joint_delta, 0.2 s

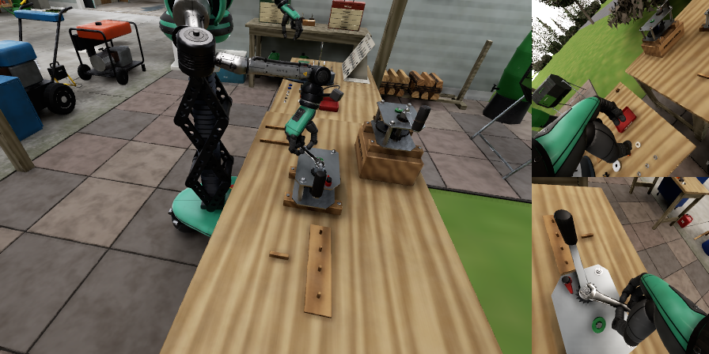R joints 11 73 -19 91 60 -97 166, 373 -545 1002, 38 0 -93, -85 -40 -35, 1, tips 18 36 106, 18 61 109, 7 44 73, -10 42 63, -22 40 57. L joints -4 147 -11 135 -41 7 171, 380 251 1173, 0 0 -100, -91 42 -1, 36, tips 15 -22 124, 24 -72 125, 7 -73 125, -10 -40 66, -21 -39 60. Torso joints 425. Base. Camera 207 -1237 1447, 5 78 -62, 100 -2 5

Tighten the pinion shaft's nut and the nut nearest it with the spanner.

R516487495491495490499501t499498501i500498499m500500501r500500501l500500501 L499498500498500501499499t500500500i500501500m500499500r500500500l500500500 B500500500
